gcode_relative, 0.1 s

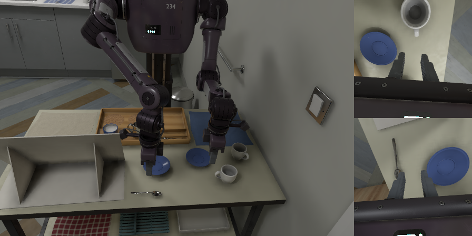R 583 -45 89, -1 0 -100, -100 9 1, 29. L 562 179 122, 0 0 -100, 99 -13 0, 30. Base. Camera 1207 -46 758, -81 11 -58, 8 99 7

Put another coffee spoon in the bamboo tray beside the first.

T1 G91 G1 X10.6 Y-3.6 Z-0.9 A0.1 B0.0 C-0.4 S29.4
